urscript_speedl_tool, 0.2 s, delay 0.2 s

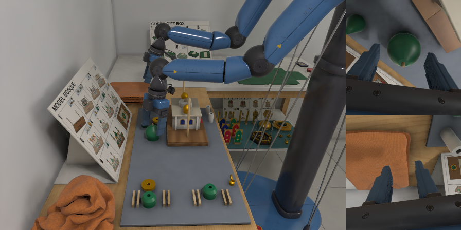R -112 446 1096, -33 94 -7, 21 0 -98, 40. L -65 516 789, -13 98 -12, 68 0 -74, 76. Base. Camera 574, 1 51 86, 100 -2 0

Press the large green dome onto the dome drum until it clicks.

speedl(in_tool([0.000, 0.000, 0.000, 0.00, 0.00, 0.00]), a=5) # right
rq_move(147) # right
speedl(in_tool([0.003, 0.000, 0.024, -0.01, 0.01, 0.00]), a=5) # left
rq_move(156) # left
set_base([0.000, 0.000, 0.00])
